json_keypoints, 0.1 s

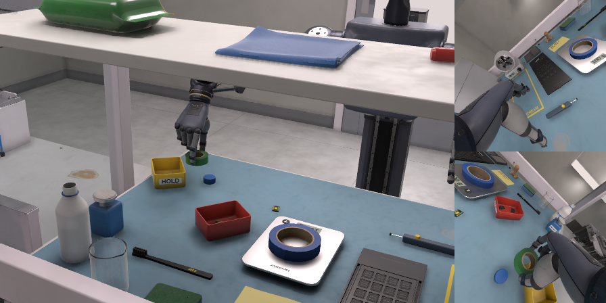R 609 -366 96, 0 0 -100, 99 16 0, 36, tips 15 13 124, 15 82 125, 6 45 63, -10 42 56, -22 42 51. L 586 259 193, 0 0 -100, -100 0 0, 96, tips 15 12 123, 21 -106 124, 4 -106 125, -13 -107 122, -28 -104 102. Camera 1712 274 656, -82 -41 -40, -46 89 3
{"right": {"points": [609.0, -366.4, 215.6, 581.1, -370.3, 95.6, 636.4, -361.4, 95.6], "thumb": [15.0, 12.6, 124.4], "index": [15.3, 82.5, 125.2], "middle": [6.3, 44.8, 62.7], "ring": [-9.6, 42.0, 56.0], "little": [-22.1, 42.1, 50.5]}, "left": {"points": [585.6, 259.4, 313.0, 527.6, 259.4, 193.0, 643.6, 259.3, 192.9], "thumb": [15.1, 12.0, 123.1], "index": [21.1, -105.6, 124.2], "middle": [4.0, -106.2, 125.3], "ring": [-12.5, -106.9, 121.5], "little": [-28.1, -104.4, 102.2]}}

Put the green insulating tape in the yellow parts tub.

{"right": {"points": [613.1, -417.0, 213.4, 592.9, -420.1, 93.4, 633.4, -414.9, 93.4], "thumb": [16.1, 25.6, 123.5], "index": [16.3, 68.5, 123.5], "middle": [6.3, 44.9, 62.6], "ring": [-9.7, 42.2, 56.0], "little": [-21.8, 42.1, 50.4]}, "left": {"points": [585.9, 259.7, 312.9, 527.8, 259.7, 192.9, 643.8, 259.7, 192.9]}}
